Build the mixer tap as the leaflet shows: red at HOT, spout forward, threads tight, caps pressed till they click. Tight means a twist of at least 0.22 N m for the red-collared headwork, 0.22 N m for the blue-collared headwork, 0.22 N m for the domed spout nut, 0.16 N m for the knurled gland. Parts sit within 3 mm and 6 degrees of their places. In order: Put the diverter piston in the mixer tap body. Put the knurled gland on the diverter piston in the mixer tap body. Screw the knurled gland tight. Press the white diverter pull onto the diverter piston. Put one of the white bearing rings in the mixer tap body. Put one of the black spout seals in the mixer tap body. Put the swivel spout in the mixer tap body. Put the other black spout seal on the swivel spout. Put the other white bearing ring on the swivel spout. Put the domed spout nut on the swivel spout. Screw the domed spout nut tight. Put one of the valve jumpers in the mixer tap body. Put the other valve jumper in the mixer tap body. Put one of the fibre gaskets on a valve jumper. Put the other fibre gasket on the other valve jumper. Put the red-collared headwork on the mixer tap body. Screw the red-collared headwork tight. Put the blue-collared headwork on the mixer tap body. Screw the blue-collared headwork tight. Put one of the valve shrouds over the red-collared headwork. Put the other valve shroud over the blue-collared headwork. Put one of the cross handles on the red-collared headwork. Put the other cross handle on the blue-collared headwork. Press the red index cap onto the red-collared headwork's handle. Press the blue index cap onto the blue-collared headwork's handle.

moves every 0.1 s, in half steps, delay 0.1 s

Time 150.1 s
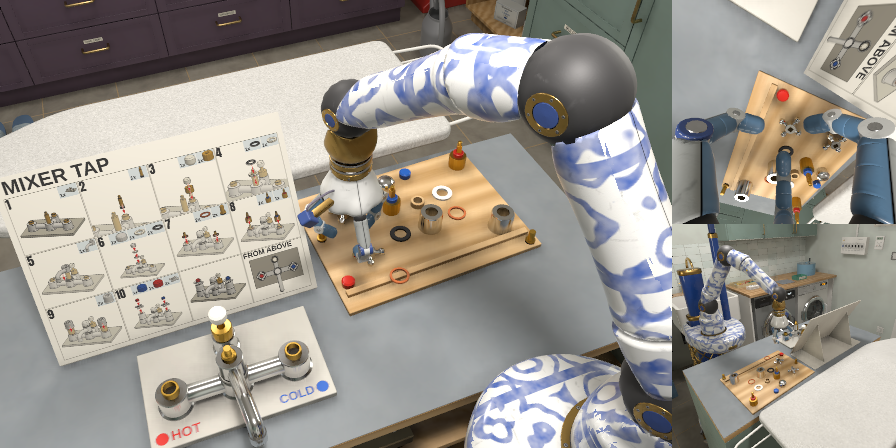C547 R509685420501600499469501595047t500468632i528516632m473515633e554581367

R573522583503472500500
R568524577502472499500
R561526570500474500500
R544526550500482500500
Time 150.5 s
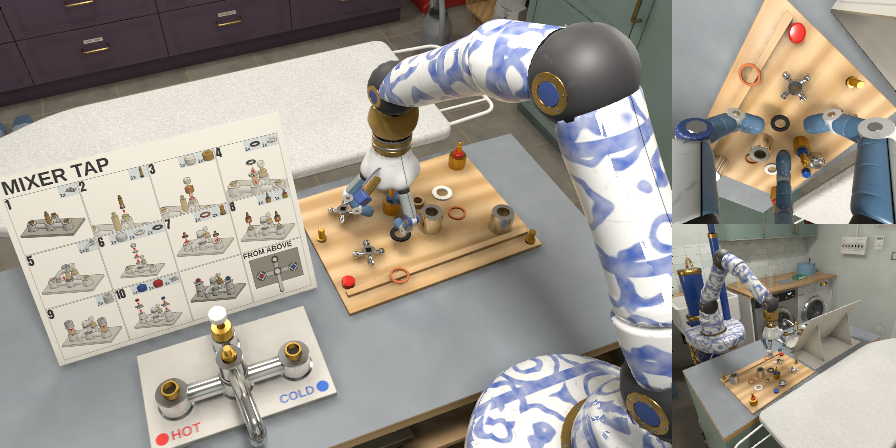C547 R524689437501600499450501586047t500468632i528516632m473515633e559584377

R527526530503490500500
R511516512503494500500
R505506504
hold
